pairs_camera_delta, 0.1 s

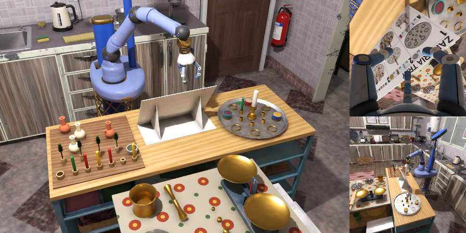R 75 -208 1765, 15 82 56, 60 38 -71, 72, tips 0 -44 146, 38 22 147, -38 22 146. Base. Camera 1176, 0 -81 -59

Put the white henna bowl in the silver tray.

position x=+1 y=+0 z=+0 rotation rx=+0.0 ry=+0.0 rz=+0.0 grip=+1 thumb thumb_x=+0 thumb_y=+0 thumb_z=+0 index index_x=+0 index_y=+0 index_z=+0 middle middle_x=+0 middle_y=+0 middle_z=+0 | base forward=+0 left=-27 turn_left=+0.0
